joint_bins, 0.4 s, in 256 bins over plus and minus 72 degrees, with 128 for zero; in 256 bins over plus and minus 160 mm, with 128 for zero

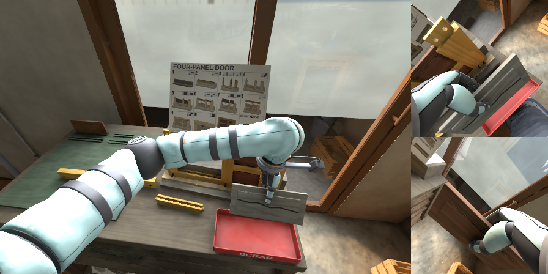R joints 29 104 -11 98 119 -78 36, 454 -479 1208, 0 0 -100, 100 0 0, 9, tips 12 26 104, 20 47 106, 5 48 105. L joints 78 17 -59 89 113 -127 130, 408 -66 1033, -51 -5 -86, -86 -6 51, 9, tips 13 -29 104, 20 -50 105, 6 -50 105. Torso joints 317. Base. Head 14 36. Camera 108 19 1458, 75 20 -63, 25 -97 -2

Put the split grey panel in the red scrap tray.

128 128 128 128 128 128 128 0 128 128 128 128 128 128 128 128 128 108 126 128 116 126 135 112 0 128 128 128 128 128 128 128 128 128 128 128 128 128 128 128
